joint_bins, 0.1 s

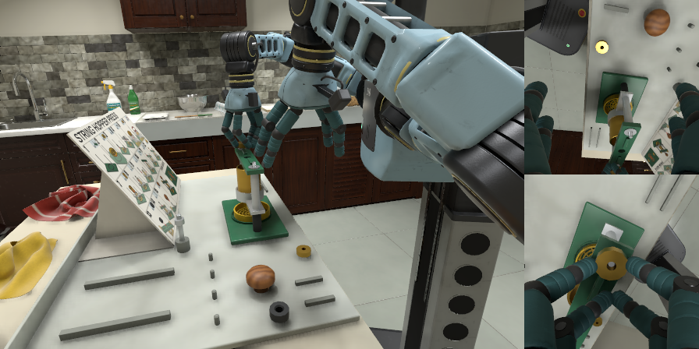R joints 117 11 -98 90 -62 88 28, 412 29 197, -1 0 -100, -67 -74 1, 24, tips 18 -20 130, 19 20 131, -19 7 130, -19 -6 130. L joints 129 95 -83 144 -53 103 89, 261 259 242, 14 -21 -97, 85 53 1, 112, tips 18 66 131, 19 -66 131, -19 -67 131, -19 66 131. Torso joints 656. Base. Camera 229 754 377, 19 -92 -34, -98 -18 -4

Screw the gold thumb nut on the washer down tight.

129 127 127 126 130 128 142 20 128 128 128 128 128 128 128 128 128 128 128 128 128 128 128 128 128 128 128 255 128 128 128 128 128 128 128 128 128 128 128 128 128 128 128 128
